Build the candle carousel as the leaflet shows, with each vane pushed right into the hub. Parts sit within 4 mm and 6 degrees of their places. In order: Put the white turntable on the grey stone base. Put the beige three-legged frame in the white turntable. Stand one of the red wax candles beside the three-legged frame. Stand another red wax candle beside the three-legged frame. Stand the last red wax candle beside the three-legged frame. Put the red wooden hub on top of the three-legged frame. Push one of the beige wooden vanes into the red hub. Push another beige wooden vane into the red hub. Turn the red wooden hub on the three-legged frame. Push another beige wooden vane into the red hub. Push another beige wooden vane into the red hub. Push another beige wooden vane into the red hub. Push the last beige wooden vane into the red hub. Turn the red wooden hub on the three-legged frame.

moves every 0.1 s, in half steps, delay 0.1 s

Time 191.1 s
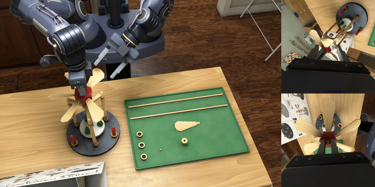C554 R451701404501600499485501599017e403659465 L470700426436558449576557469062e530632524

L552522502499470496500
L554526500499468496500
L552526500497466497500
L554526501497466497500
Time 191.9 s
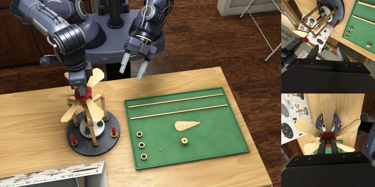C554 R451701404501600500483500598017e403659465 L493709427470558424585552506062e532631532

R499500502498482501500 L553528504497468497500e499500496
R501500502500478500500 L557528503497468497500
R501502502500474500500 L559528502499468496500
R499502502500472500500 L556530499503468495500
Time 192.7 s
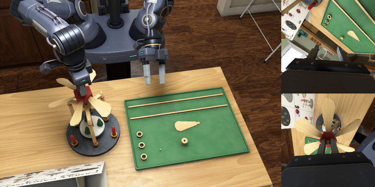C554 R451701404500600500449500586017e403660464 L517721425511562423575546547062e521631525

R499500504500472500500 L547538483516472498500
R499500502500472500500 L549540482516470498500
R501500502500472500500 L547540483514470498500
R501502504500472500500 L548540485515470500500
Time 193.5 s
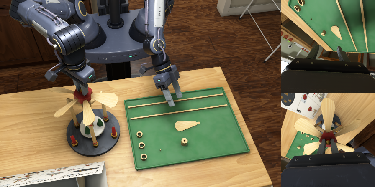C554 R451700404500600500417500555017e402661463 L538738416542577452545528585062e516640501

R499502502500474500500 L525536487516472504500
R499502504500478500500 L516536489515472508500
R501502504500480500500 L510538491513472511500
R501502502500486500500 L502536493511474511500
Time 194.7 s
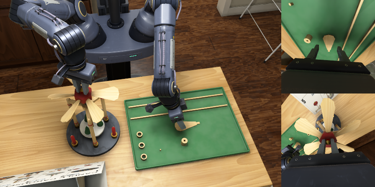C554 R451701404501600500407501536017e402662463 L542760409536593502487503599062e522664474

L500512500504492505500
hold
hold
hold
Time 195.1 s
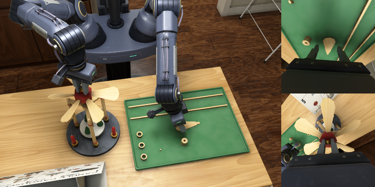C554 R451701404501600500407501536017e402662463 L542761409533594506482500598062e523666472

L501506502500500500503
L503514503500498500497
L504522505
L502526508500498500500
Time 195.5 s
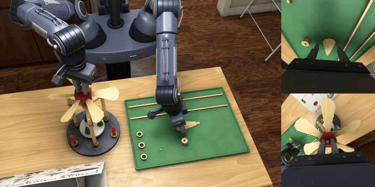C554 R451701404501600500407501536017e402662462 L542764409533594506481500598059e523667471

L502522508
L502514506
hold
L501502502
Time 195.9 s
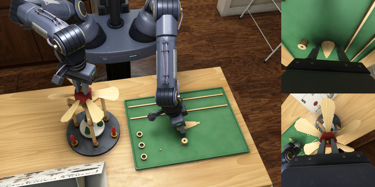C554 R451701404501600500407501536017e402662462 L543767410533594507480500598059e523668471

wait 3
L501502502
hold
L501504502
L501504502
L502504501
L503504503
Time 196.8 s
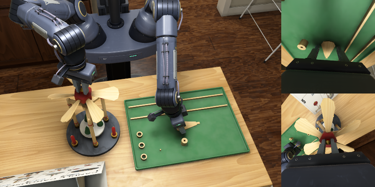C554 R451701404501600500407501536017e402662462 L543768410533594507480500598059e523668470

L501504504
L501504502
L500506500
hold
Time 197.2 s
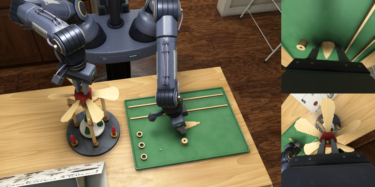C554 R451701404501600500407501536017e402662462 L543768410533594507480500598059e523669470

L501506502
hold
L501502502
hold
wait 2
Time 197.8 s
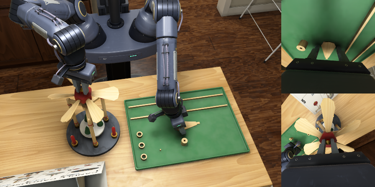C554 R451701404501600500407501536017e402662462 L543769410533594507481500598059e523669470

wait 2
L501500502500500500460
L501500502500502500460
L501502502500502500460
hold
L501502502500500500490
L501502504500498500490
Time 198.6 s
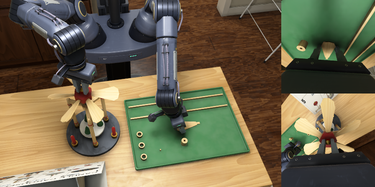C554 R451701404501600500407501536017e402662462 L543769410533594507481500598048e523669470

L501502504500500500490
L501502502500500500500
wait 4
L501494502
L501486502
L501478502
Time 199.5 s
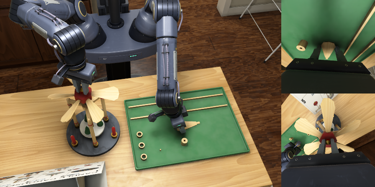C554 R451701404501600500407501536017e402662462 L543768410533594507481500598048e523668471

L501474504
L501478504
L501486502
hold
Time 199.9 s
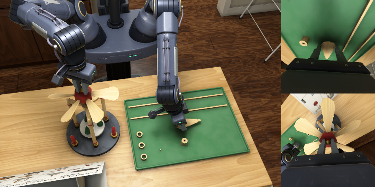C554 R451701404501600500407501536017e402662462 L543763410533594507481500598048e523666472

hold
hold
L500490506500504500500
L494478510500508500500
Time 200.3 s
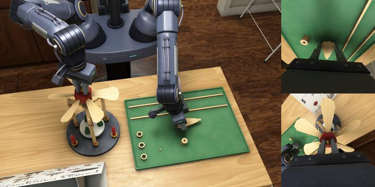C554 R451701404501600500407501536017e402662462 L543762410533594507481500598048e523665473

L490464515498512501500
L487458520498518501500
L486456523496524501500
L483462521494528502500
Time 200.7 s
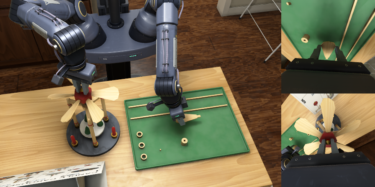C554 R451701404501600500407501536017e402662462 L541753414533594500495501600048e524656480

L483466521494530502500
L484468523494530502500
L486468523492530502500
L485468521492530502500
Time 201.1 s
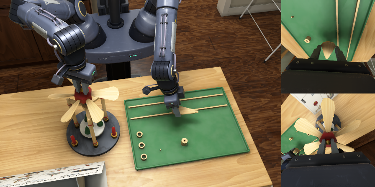C554 R451701404501600500407501536017e402662462 L537747418531594490515506599048e526647490

L483466521494530502500
L483466521494530502500
L484466523494530502500
L485468521492530502500
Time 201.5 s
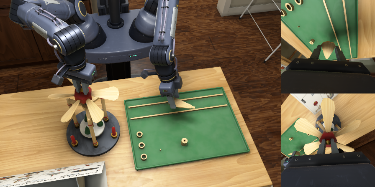C554 R451701404501600500407501536017e402662462 L534739422527594478537511592048e530640500

L483468521493530504500
L482468524495530504500
L477470523495530504500
L470472521495530505500
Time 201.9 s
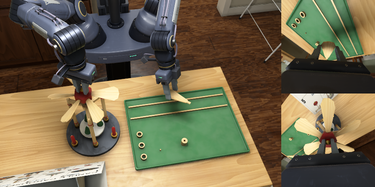C554 R451701404501600500407501536017e402662462 L530732426518593469556516581048e536636511

L466474520496530507500
L464476518496530507500
L464476518496530507500
L464476518496530507500
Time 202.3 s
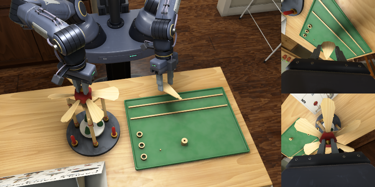C554 R451701404501600500407501536017e402662462 L523726430506593463572522566048e541635518

L462474519496530509500
L462474519496530509500
L462474521496530507500
L462476521496530507500
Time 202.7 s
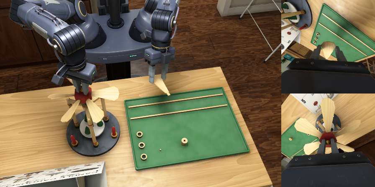C554 R451701404501600500407501536017e402662462 L514720434491591460584529547048e545634525

L462476521498530507500
L460474521498530509500
L460472521496530509500
L460472519496530507500
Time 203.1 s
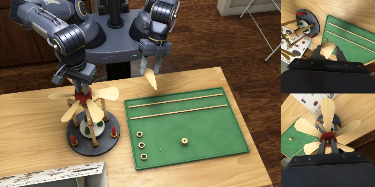C554 R451701404501600500407501536017e402662462 L506714438477589461590534527048e547634529

L462474521496530507500
L462474521496530509500
L462476519498530509500
L457478516498530509500
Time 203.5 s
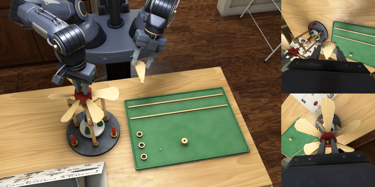C554 R451701404501600500407501536017e402662462 L498708442464587465591540505048e549634531

L451484511501530510500
L448488506501530512500
L447492502501528512500
L447492502503528512500
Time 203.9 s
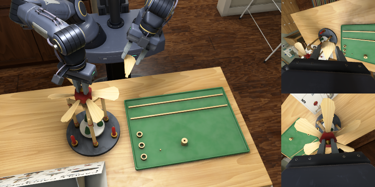C554 R451701404501600500407501536017e402662462 L487705444450583476587547485048e548635525

L447492504503528512500
L446494500501528512500
L444500486503524510500
L448504471502518508500
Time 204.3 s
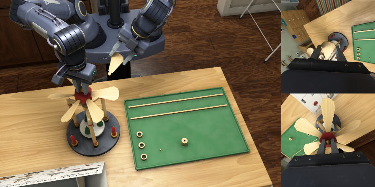C554 R451701404501600500407501536017e402662462 L475703443440579489578554468048e547638514

L456506460501510504500
L464506460501506502500
L477504469
L486502479
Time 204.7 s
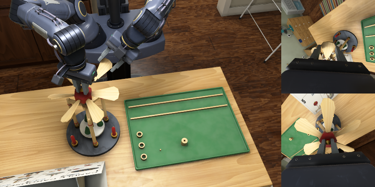C554 R451701404501600500407501536017e402662462 L467704435437578495574557463048e542641503

L493502491
L498502499
hold
hold
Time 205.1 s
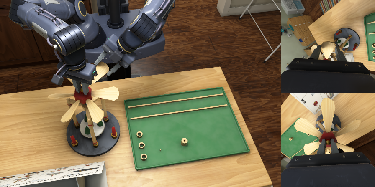C554 R451701404501600500407501536017e402662462 L465704432437578494574557463048e542642501

L499500498498500501500
L498500492
L495502489499498502500
L494504487499498502500
L495502489
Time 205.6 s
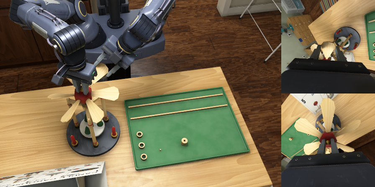C554 R451701404501600500407501536017e402662462 L464704430437577493573557463048e541643500

L494500493
L498500499498498501500
hold
hold
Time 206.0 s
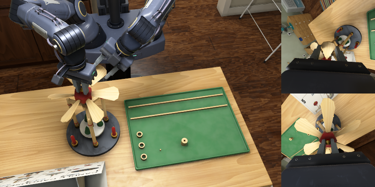C554 R451701404501600500407501536017e402662462 L463704429436577492573557464048e541643499

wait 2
L499502502
L498504501
hold
L499502498
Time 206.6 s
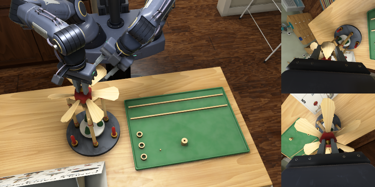C554 R451701404501600500407501536017e402662462 L463704428436577492573557464048e540643499

L499500496
L496500495
L496500495
L497502497
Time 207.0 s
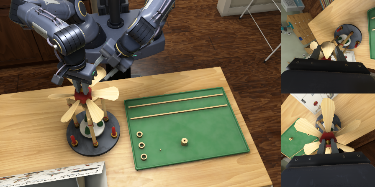C554 R451701404501600500407501536017e402662462 L463704427436577492573557464048e540644498

L497502497
L496502495
L496502495
L497500497
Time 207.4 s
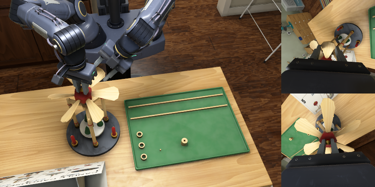C554 R451701404501600500407501536017e402662462 L462704426436577492573557464048e539644496

L497500497
L498500499
L498500499
hold
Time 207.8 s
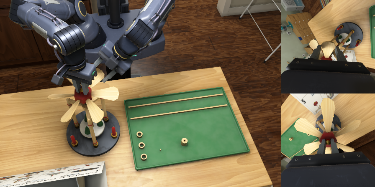C554 R451701404501600499407501536017e402662462 L461704425436577492574557464048e538645495

R501502504 L501502504
hold
hold
hold
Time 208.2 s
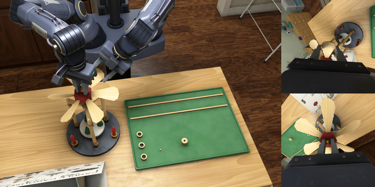C554 R451701404501600500407501536017e402662462 L461704425436577492573557464048e538645496

hold
hold
L500500500
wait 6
L501502502500500500515
hold
hold
hold
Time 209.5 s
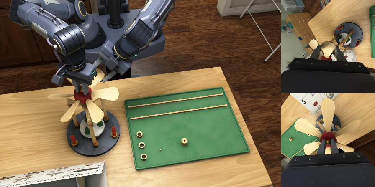C554 R451701404500600499407501536017e402662462 L461704425436577492574557464048e538645495

hold
hold
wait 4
L506496507
L513488511
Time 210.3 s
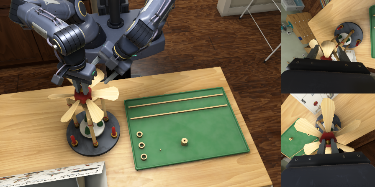C554 R451701404501600500407501536017e402662462 L461704425436577492574557464063e539645496

L523478516498500499500
L527472522497500497500
L528468534493500491500
L527466544488500487500
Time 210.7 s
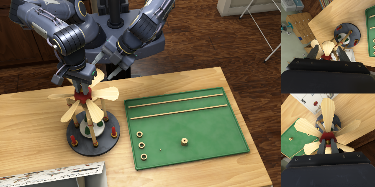C554 R451701404501600500407501536017e402662462 L466699428438578491575555463063e541641503

L527464551485502483500
L528466550484502481500
L527464551484502481500
L527464551484500481500
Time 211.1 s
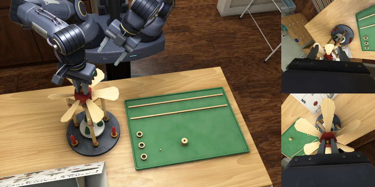C554 R451701404501600500407501536017e402662462 L472691438448583482580541457063e543635518

L523468545487500485500
L520474534490502486500
L514482521493502490500
L506490515496500495500
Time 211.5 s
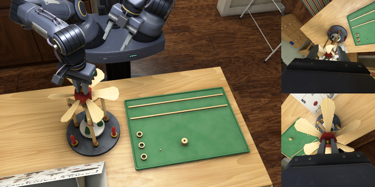C554 R451701404501600500407501536017e402662462 L477684446457587475584528453063e545634528

L503498510
hold
hold
R501502502500500500523
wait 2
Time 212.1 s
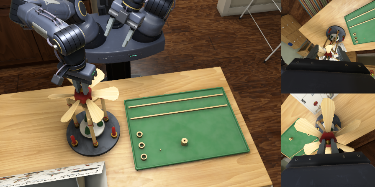C554 R451701404501600500407501536017e402662462 L477683448458587474584526453063e545633528

hold
hold
hold
hold
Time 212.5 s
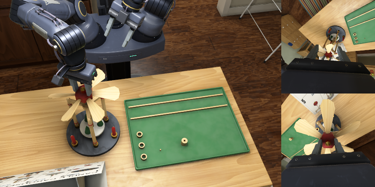C554 R451701404501600500407501536040e402663462 L477683448458587474584526453063e545633528

hold
R499490502
R499478502
R501464504
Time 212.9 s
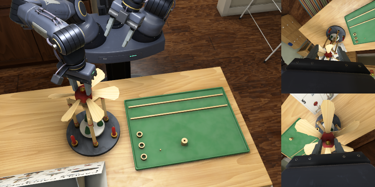C554 R451697404501600500407501536040e403662462 L477683448458587474584526453063e545633528

R500454506
R491446511e521474517
R480444518
R470442527e503464534
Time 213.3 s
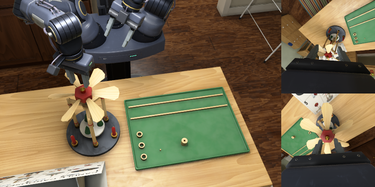C554 R449687406501600500407501536040e406657466 L477683448458587474584526453063e545633528

R463450533
R461452538
R461456538e486470539
R466464534
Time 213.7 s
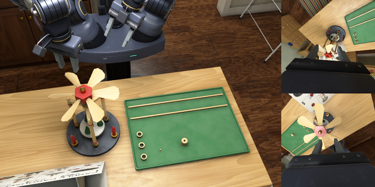C554 R441676413501600500407501536040e403650474 L477683448458587474584526453063e545633528

R475470530e496478530
R481480522
R487486514e505488517
R492496508
